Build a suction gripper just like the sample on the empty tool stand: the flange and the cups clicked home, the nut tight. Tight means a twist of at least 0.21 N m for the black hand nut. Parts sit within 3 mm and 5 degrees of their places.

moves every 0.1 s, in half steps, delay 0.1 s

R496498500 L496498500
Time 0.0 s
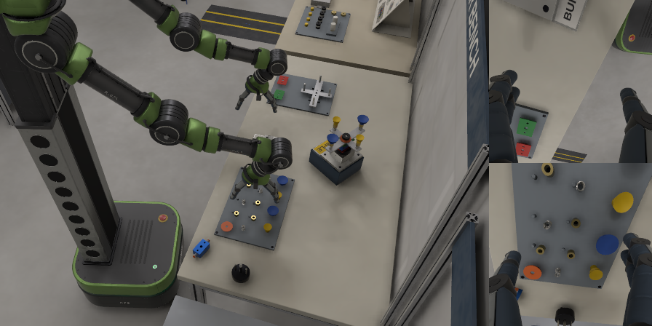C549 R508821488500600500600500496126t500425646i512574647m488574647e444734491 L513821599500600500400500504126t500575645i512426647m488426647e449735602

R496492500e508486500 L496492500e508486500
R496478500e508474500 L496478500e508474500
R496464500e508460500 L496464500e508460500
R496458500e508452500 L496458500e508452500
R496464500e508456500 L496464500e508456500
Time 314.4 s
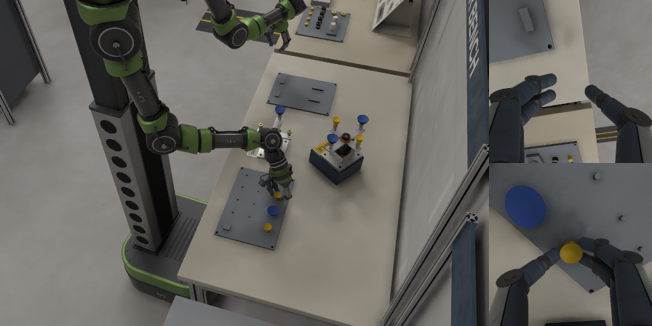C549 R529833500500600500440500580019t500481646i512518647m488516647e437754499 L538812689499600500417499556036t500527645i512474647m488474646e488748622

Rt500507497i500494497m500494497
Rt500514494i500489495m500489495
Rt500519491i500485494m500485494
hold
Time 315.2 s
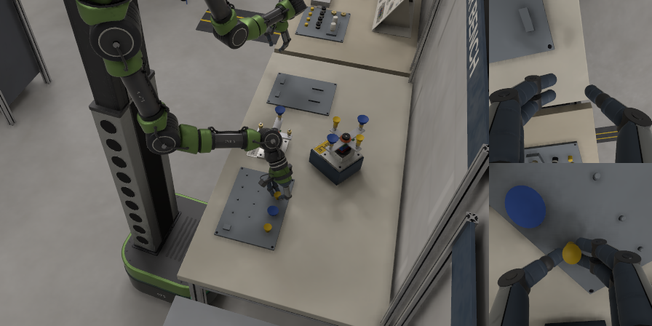C549 R529833500500600500440500580012t500485643i512515646m488513646e437754499 L538812689499600500417499556036t500527645i512474647m488474646e488748622

R498476498500498498500
R500450502
R502418516500494498500
R505400536500490500500
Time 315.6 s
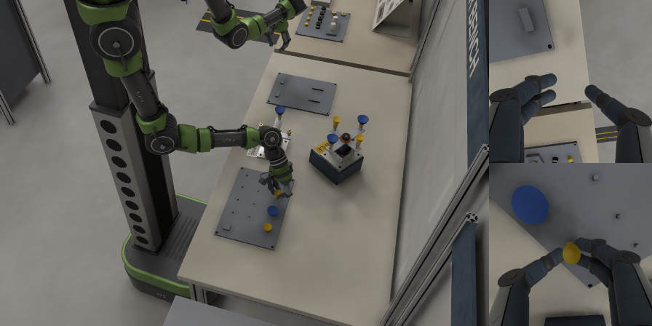C549 R530829500500600500439500579011t500485643i512514646m488512646e436754499 L538812689499600500417499556036t500527645i512474647m488474646e488748622

R510396562500486502500
R518400585500484502500
R521414605500484500500
R523428617500486500500
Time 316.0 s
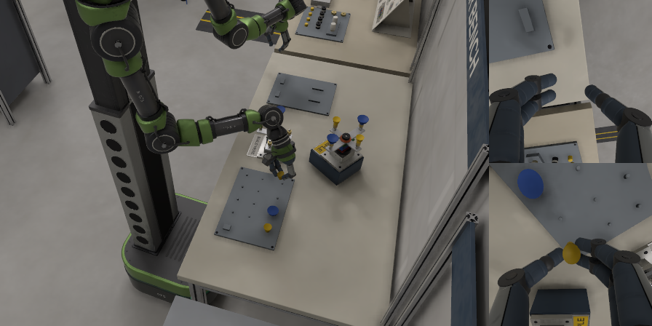C549 R532813510500600500433500575011t500485643i512514646m488512646e436754500 L538812689499600500417499556036t500527645i512474647m488474646e488748622

R525440625500486500500
R526450629502486500500
R526458631502484500500
R526466629502486500500
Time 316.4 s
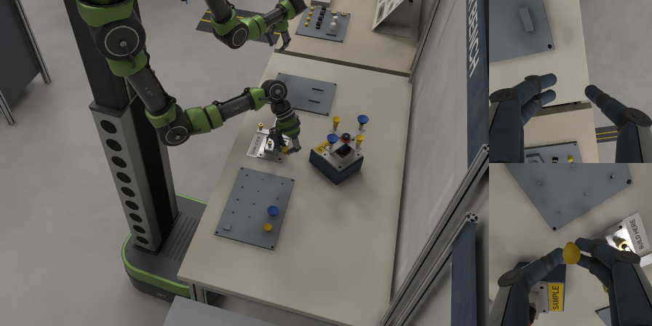C549 R536803530500600500428501569011t500485643i512514646m488512646e443752506 L538812689499600500417499556036t500527645i512474647m488474646e488748622

R525474619500486500500
R521484607500488500500
R516494584502490500500
R510504564502492500500
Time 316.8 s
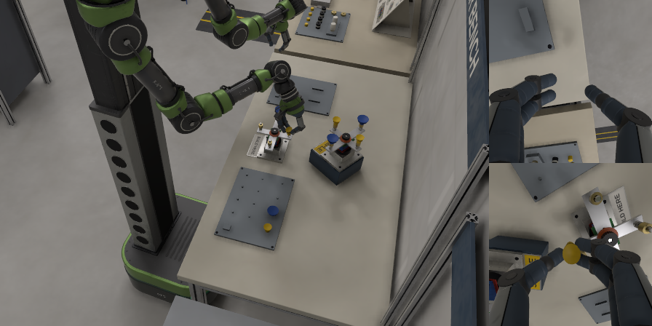C549 R541800549500600499423501563011t500485643i512514646m488512646e452748515 L538812689499600500417499556036t500527645i512474647m488474646e488748622

R505510538
R501512520
hold
R498504502
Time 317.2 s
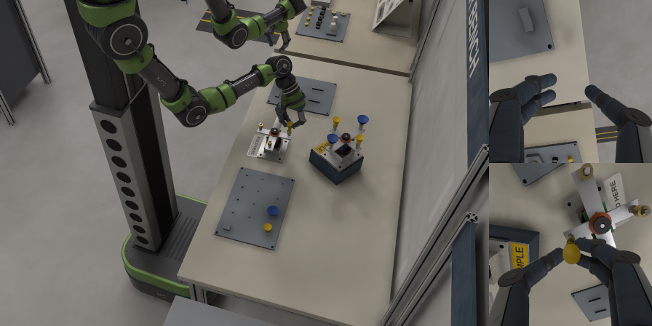C549 R542801556500600500421500561011t500485643i512514646m488512646e455745519 L538812689499600500417499556036t500527645i512474647m488474646e488748622

R498500500
Rt500513496i500487495m500487495
hold
hold
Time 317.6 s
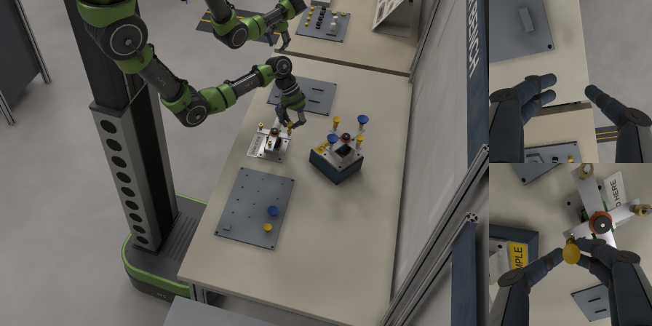C549 R542802556500600500421500561011t500485643i512514646m488512646e456745519 L538812689499600500417499556036t500527645i512474647m488474646e488748622

R500500500502500510500
R500502500502500516500
R502504500502500516500
R500506500500500510500
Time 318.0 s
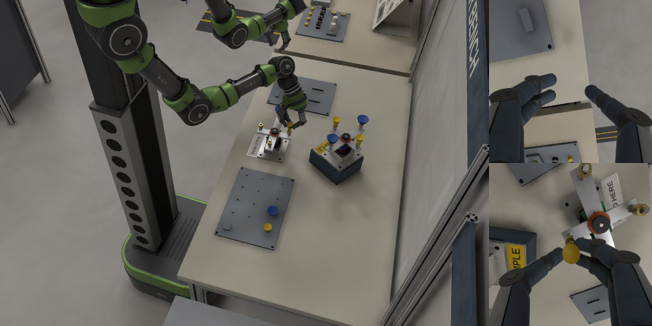C549 R542802556495600501421496561011t500485644i512514646m488512646e457744520 L538812689500600500417499556036t500527645i512474647m488474646e488748622

R498506500
R496506500
R494506498
R494508498
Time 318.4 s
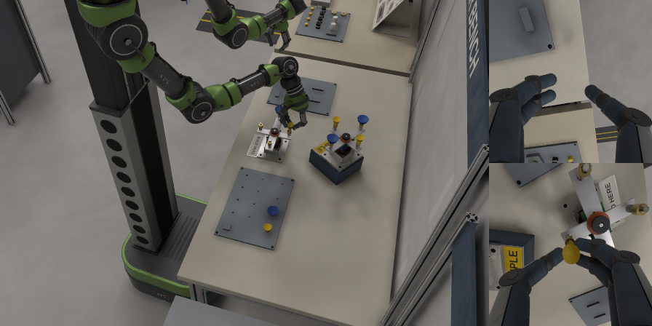C549 R543803557492600501421493561011t500485644i512514645m488512646e460743521 L538812689499600500417499556036t500527645i512474647m488474646e488748622

hold
hold
R496506498
hold
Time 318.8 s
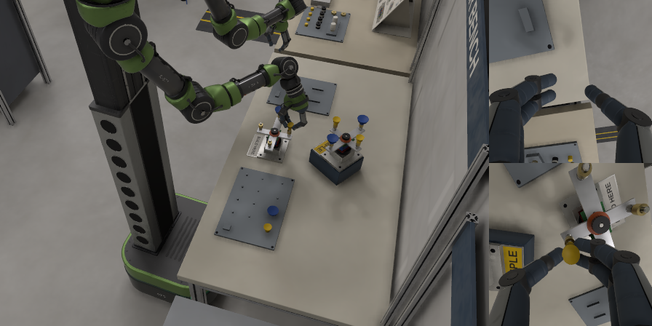C549 R543803557492600501421493561010t500485644i512513645m488511646e460743521 L538812689500600500417499556036t500527645i512474647m488474646e488748622

hold
R494498498
R494490498
hold
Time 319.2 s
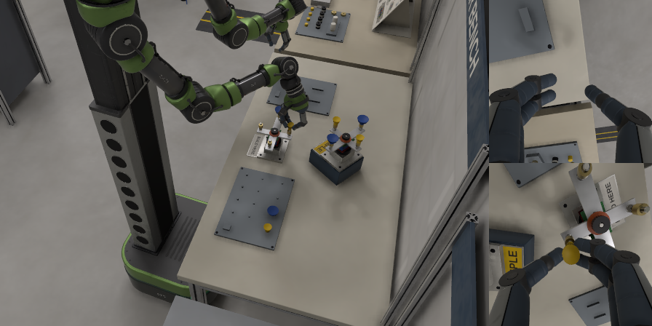C549 R543803556492600501421493561010t500485644i512513645m488511646e460743521 L538812689499600500417499556036t500527645i512474647m488474646e488748622

hold
hold
hold
R496498498500500494500
R494498498500500488500
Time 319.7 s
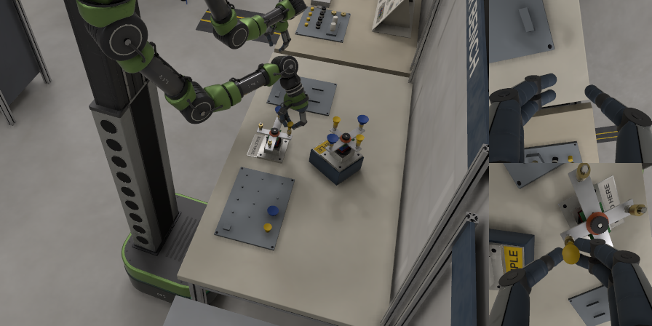C549 R542802556492600501421493561010t500485644i512513645m488511646e459743521 L538812689499600500417499556036t500527645i512474647m488474646e488748622

R494498498502500488500
hold
hold
hold
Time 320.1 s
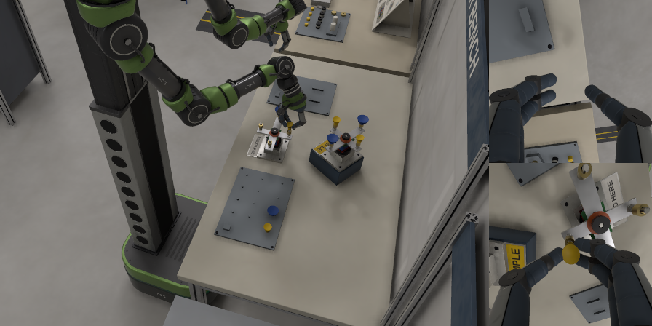C549 R542802556497600501421497561010t500485644i512513645m488511646e457745520 L538812689499600500417499556036t500527645i512474647m488474646e488748622

hold
hold
R498498500498500500500
R496500500
R496504500
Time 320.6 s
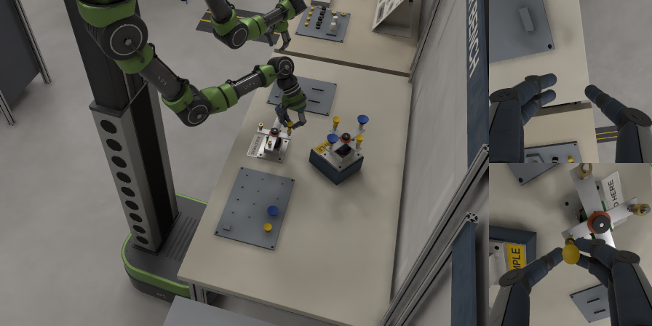C549 R542802556497600501421497561010t500485644i512513645m488511646e457745519 L538812689499600500417499556036t500527645i512474647m488474646e488748622

R496506498
R498506498
R498506498
R498506498
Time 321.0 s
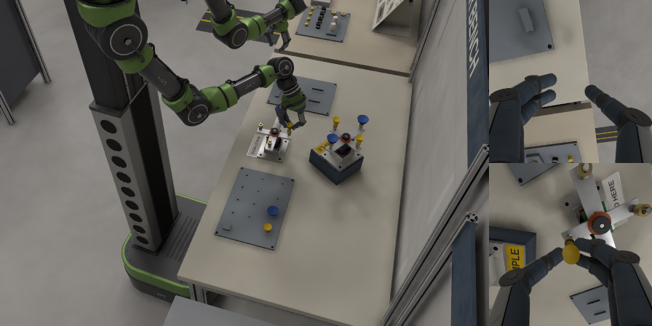C549 R542803556497600501421498561010t500485644i512513645m488511646e457745520 L538812689499600500417499556036t500527645i512474647m488474646e488748622

hold
hold
hold
R496496498
R496490498
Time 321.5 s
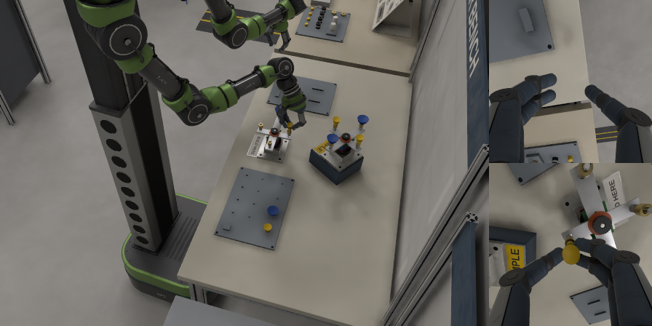C549 R542803556498600501421498561010t500485644i512513645m488511646e457745520 L538812689500600500417499556036t500527645i512474647m488474646e488748622

R496488498
hold
hold
hold
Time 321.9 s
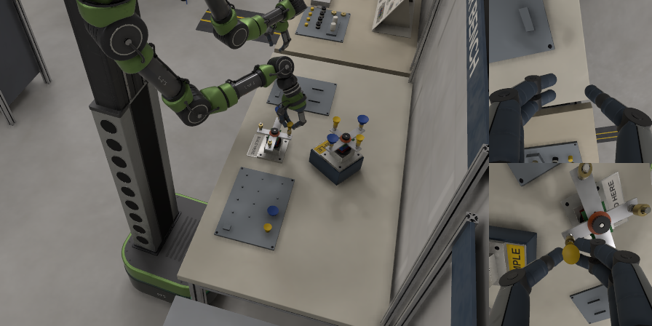C549 R542802556497600501421498561010t500485644i512513645m488511646e457745520 L538812689499600500417499556036t500527645i512474647m488474646e488748622

hold
hold
R498498498502500496500
R498498498504500496500
R498498498504500496500
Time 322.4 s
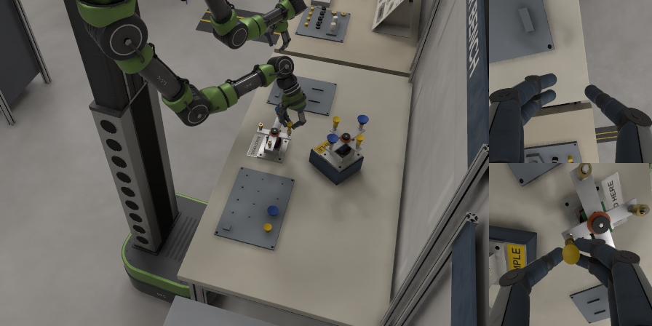C549 R542802556498600501421498561010t500485644i512513645m488511646e457745520 L538812689499600500417499556036t500527645i512474647m488474646e488748622

hold
hold
R496500500500500500500
R498502500498500502500
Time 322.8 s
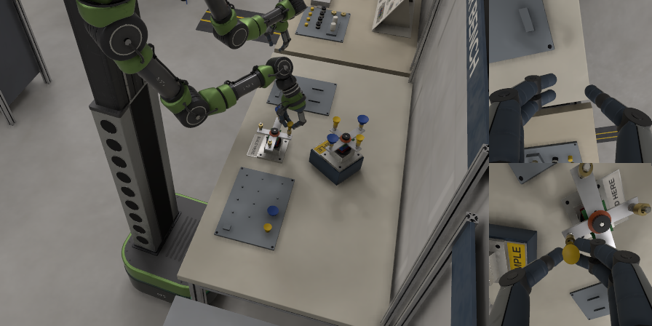C549 R542802556499600502421498561010t500485644i512513645m488511646e456745519 L538812689499600500417499556036t500527645i512474647m488474646e488748622

hold
R498504500
R496506500498500500500
R496508500
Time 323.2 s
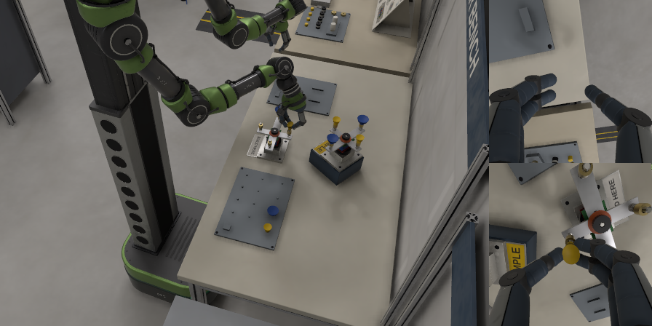C549 R542803556498600501421498561010t500485644i512513645m488511646e456745519 L538812689499600500417499556036t500527645i512474647m488474646e488748622

R496506498
R498506498
hold
hold
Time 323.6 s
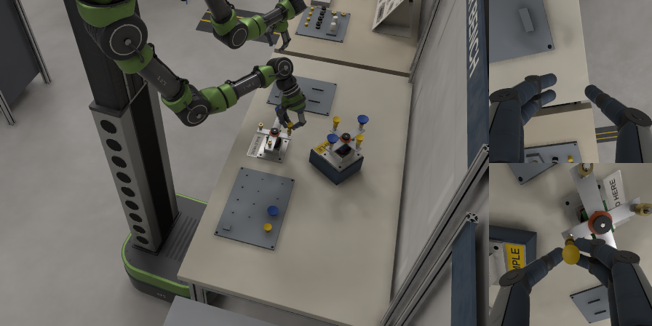C549 R542803557499600501421498561010t500485644i512513645m488511646e456745520 L538812689500600500417499556036t500527645i512474647m488474646e488748622

hold
hold
R496496498t500515493i500488495m500488495
R496486500
